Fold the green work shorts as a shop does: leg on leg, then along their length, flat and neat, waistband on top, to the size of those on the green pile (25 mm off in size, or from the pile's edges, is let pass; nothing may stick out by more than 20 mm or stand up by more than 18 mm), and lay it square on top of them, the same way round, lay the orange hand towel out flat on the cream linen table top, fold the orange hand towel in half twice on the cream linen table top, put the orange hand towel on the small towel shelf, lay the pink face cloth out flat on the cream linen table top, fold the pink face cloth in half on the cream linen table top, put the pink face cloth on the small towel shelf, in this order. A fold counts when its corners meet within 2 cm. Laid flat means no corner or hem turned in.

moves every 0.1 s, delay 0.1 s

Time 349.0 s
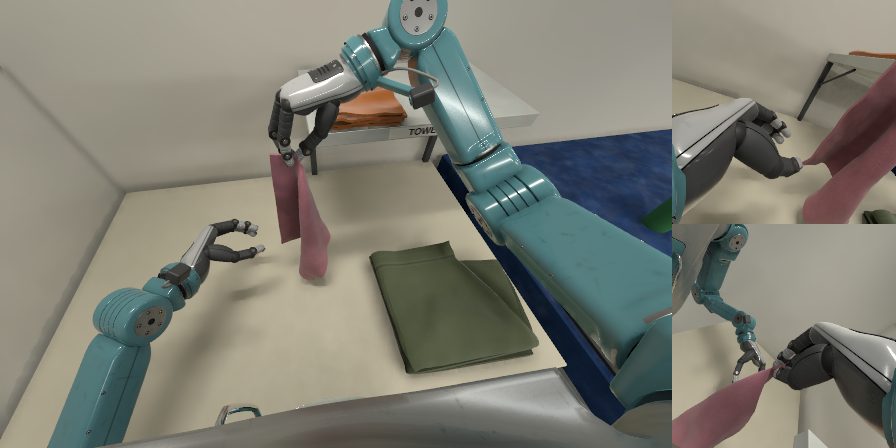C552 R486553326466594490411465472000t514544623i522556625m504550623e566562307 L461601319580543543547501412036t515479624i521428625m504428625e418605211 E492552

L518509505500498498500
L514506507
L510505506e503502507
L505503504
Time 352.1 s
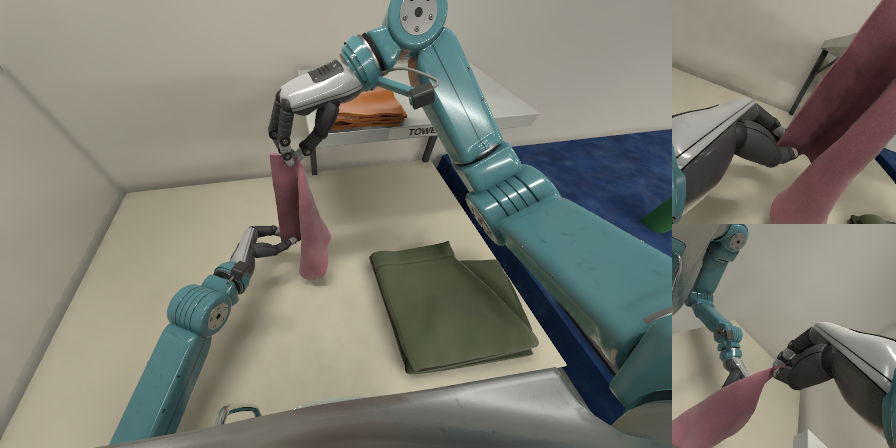C552 R486553326466594490411465472000t514544623i522556625m504550623e566562307 L476609326580540545549500413002t515462625i521446626m504444626e428609215 E492552

Lt500491499m500506500
Lt500496499i499504499m500506500
Lt501488496i498509497m500504498
Lt501480493i498514494m501506496
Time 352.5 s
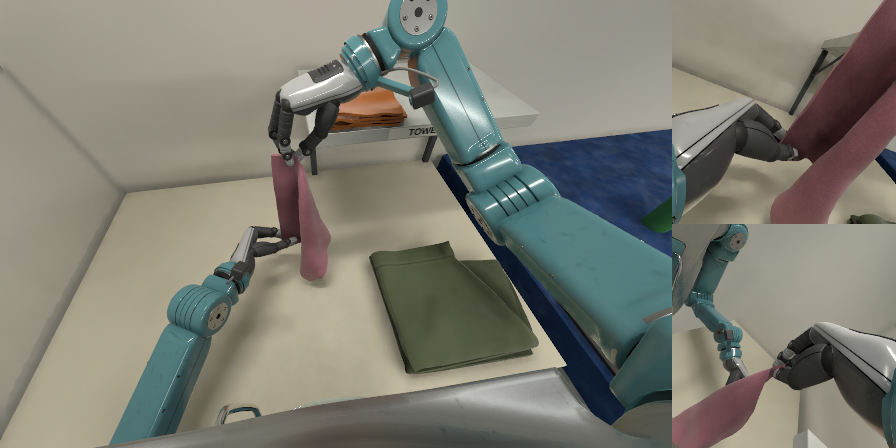C552 R486553326466594490411465472000t514544623i522555625m504550623e566562307 L476609326580540545549500413000t515462626i522447626m504449627e428609215 E492552

Lt502474490i498517492m501507495
Li498517493
Lt502476491
hold
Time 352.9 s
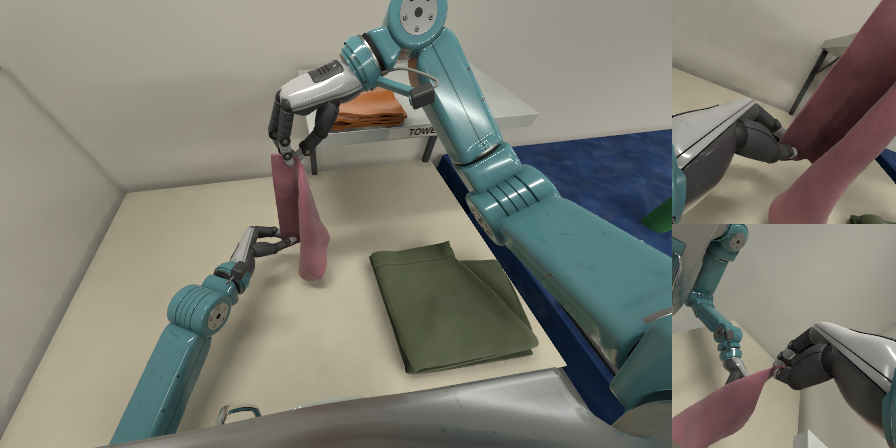C552 R486553326466594490411465472000t514544623i522555625m504550623e566562307 L476609326580540545549500413000t515461626i522448626m504449626e428609215 E492552

hold
hold
hold
R503500500500500501500 L497498498500502501500
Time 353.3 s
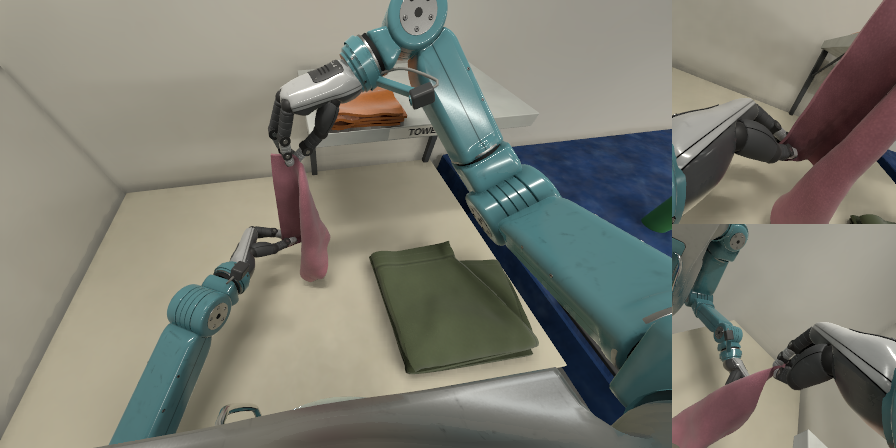C552 R486553326466594490411465472000t514544623i522555625m504550623e566562307 L476609326580540545549500413000t515461626i522449626m504449626e428609215 E492552

R507500500499500502500 L493495497500504501500
R512500500499501503500 L488491495499506501500
R515501500499501503500 L485488494499507501500
R516502499499502504500 L484486493499508501500
